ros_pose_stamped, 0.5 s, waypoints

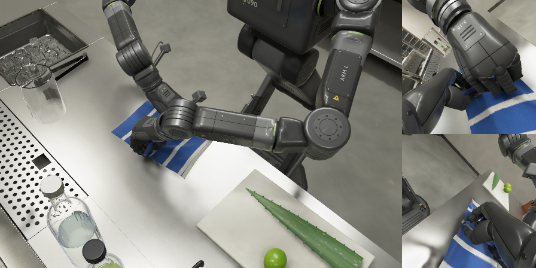R 391 -16 13, 0 2 -100, -20 98 2, 2, tips 16 41 122, 21 56 124, 4 58 124, -13 57 122, -28 59 109. L 487 1 14, 0 -3 -100, -21 98 -3, 2, tips 16 -42 121, 21 -58 124, 4 -59 124, -12 -56 122, -28 -58 109. Camera 850 549 862, -44 -45 -78, -72 70 0
right_pose: {position: {x: 0.3908, y: -0.0159, z: 0.0135}, orientation: {x: -0.102, y: 0.995, z: 0.010, w: 0.002}}
right_gripper: {position: 0.0018}
right_thumb: {thumb_x: 0.0158, thumb_y: 0.0405, thumb_z: 0.1216}
right_index: {index_x: 0.0205, index_y: 0.0562, index_z: 0.1236}
right_middle: {middle_x: 0.0044, middle_y: 0.0584, middle_z: 0.1238}
right_ring: {ring_x: -0.0125, ring_y: 0.0572, ring_z: 0.1219}
right_little: {little_x: -0.0280, little_y: 0.0591, little_z: 0.1091}
left_pose: {position: {x: 0.4868, y: 0.0010, z: 0.0138}, orientation: {x: -0.106, y: 0.994, z: -0.013, w: 0.001}}
left_gripper: {position: 0.0018}
left_thumb: {thumb_x: 0.0160, thumb_y: -0.0416, thumb_z: 0.1214}
left_index: {index_x: 0.0208, index_y: -0.0577, index_z: 0.1239}
left_middle: {middle_x: 0.0040, middle_y: -0.0591, middle_z: 0.1237}
left_ring: {ring_x: -0.0124, ring_y: -0.0565, ring_z: 0.1217}
left_little: {little_x: -0.0280, little_y: -0.0583, little_z: 0.1094}

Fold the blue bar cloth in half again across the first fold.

right_pose: {position: {x: 0.3919, y: -0.0153, z: 0.0204}, orientation: {x: -0.102, y: 0.994, z: 0.026, w: -0.003}}
right_gripper: {position: 0.0005}
right_thumb: {thumb_x: 0.0168, thumb_y: 0.0470, thumb_z: 0.1198}
right_index: {index_x: 0.0206, index_y: 0.0520, index_z: 0.1229}
right_middle: {middle_x: 0.0044, middle_y: 0.0563, middle_z: 0.1240}
right_ring: {ring_x: -0.0125, ring_y: 0.0554, ring_z: 0.1219}
right_little: {little_x: -0.0271, little_y: 0.0567, little_z: 0.1091}
left_pose: {position: {x: 0.4844, y: 0.0055, z: 0.0196}, orientation: {x: -0.106, y: 0.994, z: 0.007, w: -0.002}}
left_gripper: {position: 0.0000}
left_thumb: {thumb_x: 0.0167, thumb_y: -0.0463, thumb_z: 0.1195}
left_index: {index_x: 0.0207, index_y: -0.0533, index_z: 0.1229}
left_middle: {middle_x: 0.0040, middle_y: -0.0582, middle_z: 0.1236}
left_ring: {ring_x: -0.0124, ring_y: -0.0558, ring_z: 0.1217}
left_little: {little_x: -0.0280, little_y: -0.0580, little_z: 0.1094}
